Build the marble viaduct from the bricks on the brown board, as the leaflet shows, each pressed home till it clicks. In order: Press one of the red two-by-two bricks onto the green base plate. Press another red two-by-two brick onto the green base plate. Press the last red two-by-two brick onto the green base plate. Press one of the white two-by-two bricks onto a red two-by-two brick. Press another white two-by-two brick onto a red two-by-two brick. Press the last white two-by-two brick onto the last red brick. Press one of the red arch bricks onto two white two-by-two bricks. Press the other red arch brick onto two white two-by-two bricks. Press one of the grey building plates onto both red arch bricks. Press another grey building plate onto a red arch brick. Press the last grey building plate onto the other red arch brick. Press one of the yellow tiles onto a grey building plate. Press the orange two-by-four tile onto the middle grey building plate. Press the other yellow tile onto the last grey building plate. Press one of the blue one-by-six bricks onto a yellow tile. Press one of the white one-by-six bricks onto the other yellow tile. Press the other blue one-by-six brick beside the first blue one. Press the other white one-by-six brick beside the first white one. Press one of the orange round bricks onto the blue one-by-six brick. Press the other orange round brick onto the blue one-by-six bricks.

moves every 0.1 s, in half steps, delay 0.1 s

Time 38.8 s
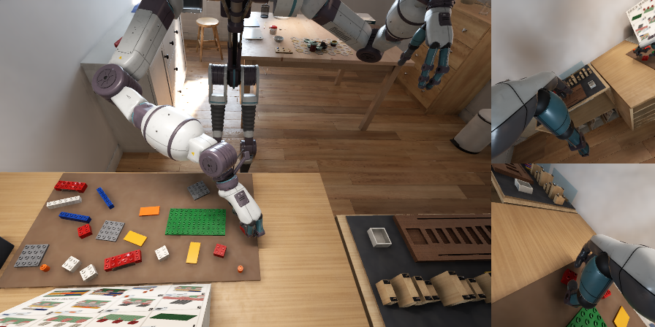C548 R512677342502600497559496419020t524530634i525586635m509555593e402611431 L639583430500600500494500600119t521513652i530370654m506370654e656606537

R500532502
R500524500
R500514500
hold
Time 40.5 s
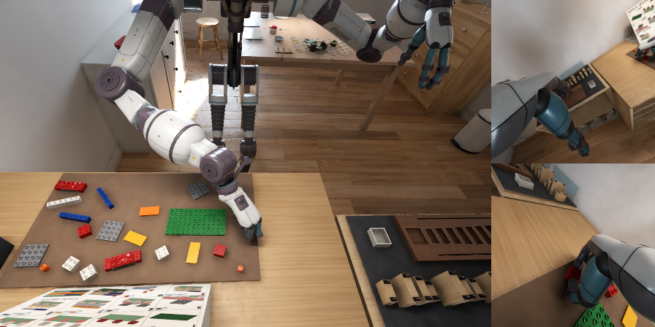C548 R512682342503600496559495419011t524535634i526577637m509555593e403614432 L639583430500600500494500600119t521513652i530370654m506370654e656606537

Ri501492499
Rt501505499
Ri501492498
Rt500506499i501491497
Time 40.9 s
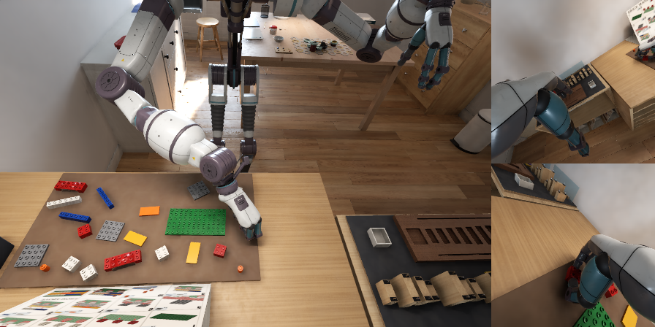C548 R512682342503600496559495419010t524535634i527576638m509555593e403614432 L639583430500600500494500600119t521513652i530370654m506370654e656606537

R500500500500500500500i501491497
Rt500507498i501491497
Ri501491497
Rt501508498i501491497
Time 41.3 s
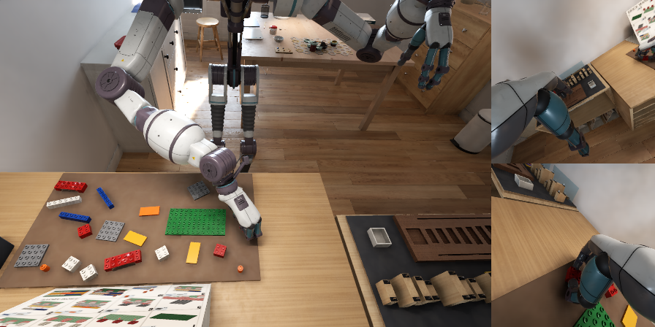C548 R512682342503600496559495419010t523535635i526574638m509555593e403614432 L639583430500600500494500600119t521513652i530370654m506370654e656606537

Rt501507498i500499497
Rt501503498i500505497
Rt501500498i499508496
Rt501494499i499510497
